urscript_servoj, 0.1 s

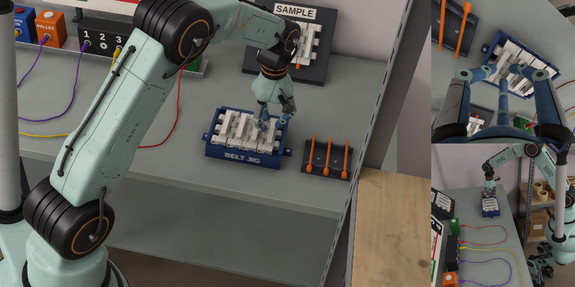R joints -16 25 90 -5 55 -118, 505 142 105, 3 -2 -100, -73 68 -3, 26, tips 0 -22 147, 18 11 147, -17 11 146. Torso joints 237. Base. Camera -173 -670 1054, 39 60 -70, 86 -51 4
servoj([-0.2827, 0.4396, 1.5649, -0.0856, 0.9528, -2.0603])
rq_move(208)
set_thumb([0.000, -0.022, 0.147])
set_index([0.018, 0.011, 0.147])
set_middle([-0.017, 0.011, 0.146])
set_torso([0.237])
set_base([0.000, 0.000, 0.0000])

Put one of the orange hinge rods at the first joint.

servoj([-0.1955, 0.5178, 1.4403, -0.0501, 1.0000, -2.1673])
rq_move(206)
set_index([0.019, 0.011, 0.147])
set_middle([-0.019, 0.011, 0.146])
